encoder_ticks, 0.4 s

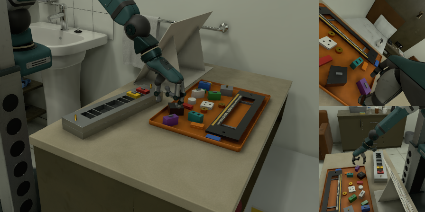R joints 90 37 95 13 2, 76 -634 76, 2 2 -100, -3 -100 -2, 35, tips 15 12 124, 15 81 125, 7 44 74. Torso joints 559. Base. Camera -727 -1008 475, 81 41 -43, 48 -88 6
3073,2465,3126,2192,2073,35,15,12,124,15,81,125,7,44,74,559,0,0,2048

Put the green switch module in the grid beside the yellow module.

3087,2571,2951,2254,2029,35,15,12,124,15,81,125,7,44,74,559,0,0,2048
